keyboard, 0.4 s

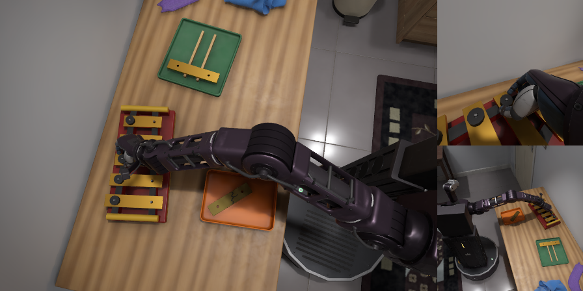R -278 807 172, -44 86 -27, -53 0 85, 17, tips 13 19 104, 13 60 106, 6 36 55, -8 34 50, -18 33 45. Base. Camera 892, -1 97 25, 100 1 0

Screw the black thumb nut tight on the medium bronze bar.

> a2 w1 i3 q24 l3 middle -1 0 4 ring 0 1 3 little 1 -2 4
